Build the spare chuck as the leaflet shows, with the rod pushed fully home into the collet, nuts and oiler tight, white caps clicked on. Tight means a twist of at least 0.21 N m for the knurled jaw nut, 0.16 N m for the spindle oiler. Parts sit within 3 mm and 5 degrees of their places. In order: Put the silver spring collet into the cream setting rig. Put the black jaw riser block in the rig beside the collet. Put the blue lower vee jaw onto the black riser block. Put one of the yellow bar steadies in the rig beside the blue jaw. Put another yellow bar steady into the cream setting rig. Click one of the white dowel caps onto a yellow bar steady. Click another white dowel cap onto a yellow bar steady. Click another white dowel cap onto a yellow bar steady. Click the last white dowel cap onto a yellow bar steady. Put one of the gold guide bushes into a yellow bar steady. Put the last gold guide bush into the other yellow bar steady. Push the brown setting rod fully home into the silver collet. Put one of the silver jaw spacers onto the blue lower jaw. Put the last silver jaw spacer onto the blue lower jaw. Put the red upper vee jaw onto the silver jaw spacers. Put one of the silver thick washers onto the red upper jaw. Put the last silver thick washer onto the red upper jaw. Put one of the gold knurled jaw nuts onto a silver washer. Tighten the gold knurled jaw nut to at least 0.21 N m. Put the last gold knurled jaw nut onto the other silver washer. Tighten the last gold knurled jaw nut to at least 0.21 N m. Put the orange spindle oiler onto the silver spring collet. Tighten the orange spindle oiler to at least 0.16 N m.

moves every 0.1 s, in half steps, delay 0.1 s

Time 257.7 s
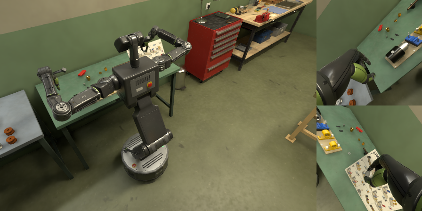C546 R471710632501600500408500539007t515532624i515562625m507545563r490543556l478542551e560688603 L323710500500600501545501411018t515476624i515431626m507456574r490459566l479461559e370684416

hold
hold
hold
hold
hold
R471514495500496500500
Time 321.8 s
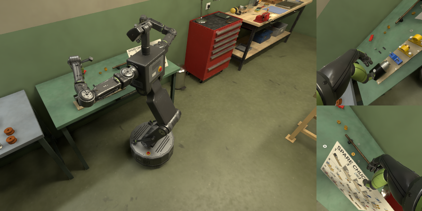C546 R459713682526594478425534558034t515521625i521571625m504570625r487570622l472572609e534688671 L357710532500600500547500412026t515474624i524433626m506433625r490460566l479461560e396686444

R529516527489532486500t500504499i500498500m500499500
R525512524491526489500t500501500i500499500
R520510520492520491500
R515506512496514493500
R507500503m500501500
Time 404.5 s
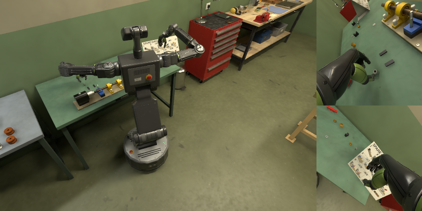C546 R513709653500600500426500567034t515522624i521571625m504571625r488572622l472574609e587692597 L320771599500600500422500437023t515480624i515426625m506457574r490460567l479461559e333692528

L497524503
L491550508
L494556506
L499546502e505530518
Re499502502 L501524498e502524507
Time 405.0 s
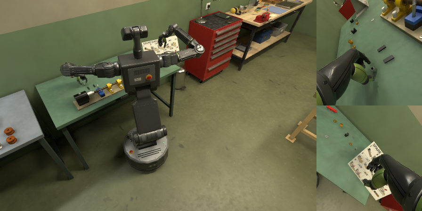C546 R512709653500600500426500567034t515522624i521571625m504571625r488572622l472574609e587692597 L318782600500600500422500437023t515480624i515426625m506457574r490460567l479461559e334698534

L501506496
hold
Lt500494500i499505500
hold
Lt500495500i500506500
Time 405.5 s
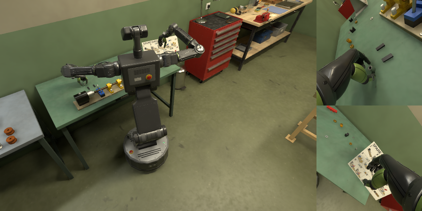C546 R513709653500600500426500567034t515522624i521571625m504571625r488572622l472574609e587692598 L318783600500600500422500437017t515476624i515430626m506457574r490460567l479461559e334699534

Lt500495500i500506500
Lt500496500i500506500
Lt500496500i500506500
Lt500496500i501506500
Lt500496500i501506500
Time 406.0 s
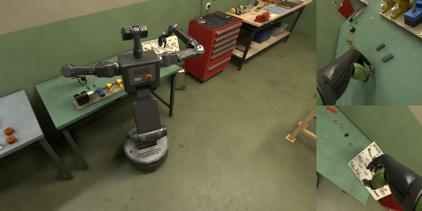C546 R513709653500600500426500567034t515522624i521571625m504571625r488572622l472574609e587692598 L318783600500600500422500437007t515470625i515438626m506457574r490460567l479461559e334699534

Lt500498500i500503500
Lt500495498i501506498m500500499r500500499
Lt501489497i502511496m500500497r500500497l500500498
Lt501485495i502515494
Lm500500497r500500497l501500497
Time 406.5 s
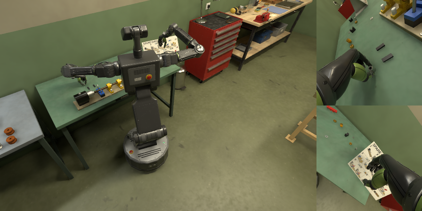C546 R513709653500600500426500567034t515522624i521571625m504571625r488572622l472574609e587692598 L318783600500600500422500437005t515468624i516441625m506456572r490460564l479461558e334699534

Lt501484495i502514495m500500497r500500497
Lm500500497r500500497l501499498
Lm500500497r500500497l500500498
hold
L501492498t502485495m500500497r500500497l500500498
L503468497
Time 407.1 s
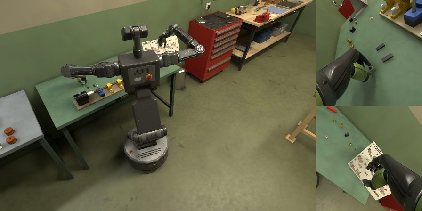C546 R513709653500600500426500567034t515522624i521571625m504571625r488572622l472574609e587692598 L318783600500600500422500437005t515468624i516441625m507456568r490460560l479461554e334699533

L509444492m500500497r500499498l500499498
L530434478
L552438464497500501500t502486496m500499497r500499499l500499499
L565442456
L570448453r499499499l500499499
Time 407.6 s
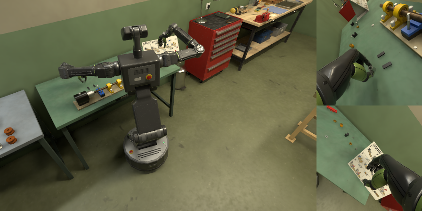C546 R513709653500600500426500567034t515522624i521571625m504571625r488572622l472574609e587692597 L326769595499600499422499437005t515468624i516441625m507455563r490459557l478459552e334693517

L572454452
L575460451
L576466449r500498499
L576470447
L579474446e529506436
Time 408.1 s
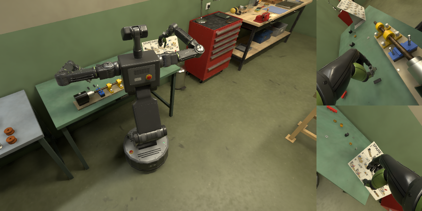C546 R513709653500600500426500567034t515522624i521571625m504571625r488572622l472574609e587692598 L346758582500600500422500437005t515468624i516441625m507455563r490458556l478458551e339692496

L576480447500500500500e530512440
L563484455
L549488467498500499500
L526494483
hold
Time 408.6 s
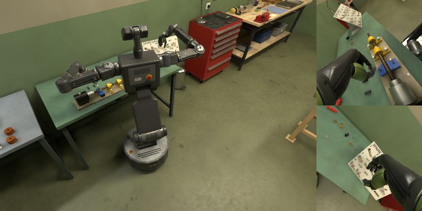C546 R513709653500600500426500567034t515522624i521571625m504571625r488572622l472574609e587692598 L363753570499600500422499437005t515468624i516441625m507455563r490457556l478458551e345694484

L498498499
hold
hold
hold
hold
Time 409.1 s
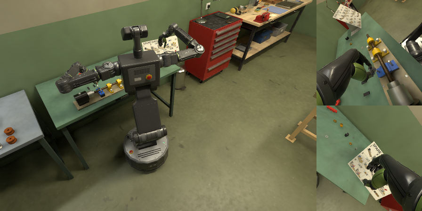C546 R513709653500600500426500567034t515522624i521571625m504571625r488572622l472574609e587692598 L363753570500600499422499437005t515468624i516441625m507455563r490457556l478458551e345694484

L499502502
L498504506
L498506506
L499508504
L499508502
L500508500
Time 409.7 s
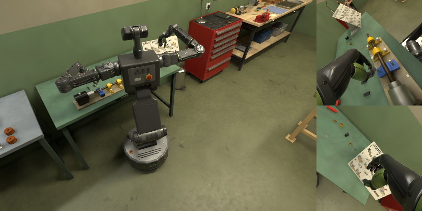C546 R513709653500600500426500567034t515522624i521571625m504571625r488572622l472574609e587692598 L363755571500600499422499437005t515468624i516441625m507455563r490457556l478458551e344693486

L501508498
L501508498
L501510498
L500510500
L500510500
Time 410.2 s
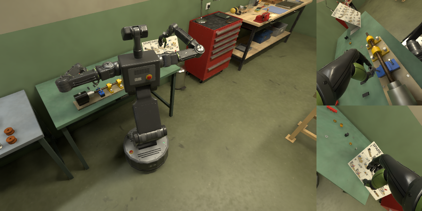C546 R513709653500600500426500567034t515522624i521571625m504571625r488572622l472574609e587692598 L363758571500600499422499437005t515468624i516441625m507455563r490457556l478458551e344693486

L501510498
L501508498
L501508498
L500508500
L500508500
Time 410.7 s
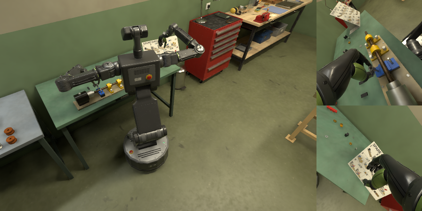C546 R513709653500600500426500567034t515522624i521571625m504571625r488572622l472574609e587692598 L363761572500600499422499437005t515468624i516441625m507455563r490457556l478458551e343693487

Lt503485495
L501500498
hold
hold
L501520498
